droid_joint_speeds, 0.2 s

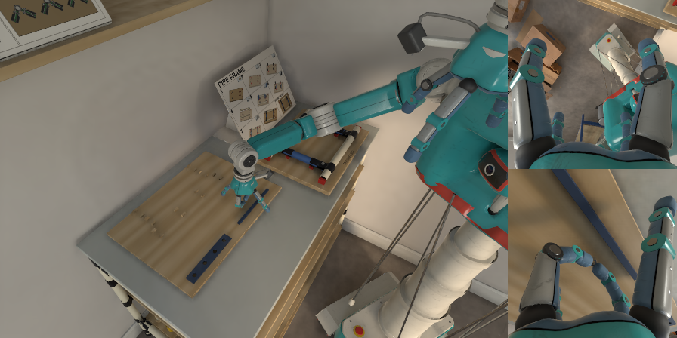R joints 33 43 -21 64 50 -88 -32, 501 -463 826, 0 0 -100, 79 61 0, 5, tips 0 -9 111, 86 0 117, 0 9 111, -81 0 119. L joints 132 18 -76 41 -57 115 -31, 418 -18 1390, 0 0 -100, 0 -100 0, 126, tips 0 73 123, 73 0 123, 0 -73 123, -73 0 123. Torso joints 523. Base. Camera 770 129 1616, -33 -64 -70, -89 45 0

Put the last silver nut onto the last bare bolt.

[0.03, 0.17, 0.10, 0.36, 0.11, -0.34, 0.14, 1.00, 0.000, 0.000, 0.000, 0.000, 0.000, 0.000, 0.000, 0.000, 0.000, 0.000, 0.000, 0.000, 0.00, 0.00, 0.00, 0.00, 0.00, 0.00, 0.00, 0.00, 0.000, 0.000, 0.000, 0.000, 0.000, 0.000, 0.000, 0.000, 0.000, 0.000, 0.000, 0.000, 0.000, 0.000, 0.000, 0.00]
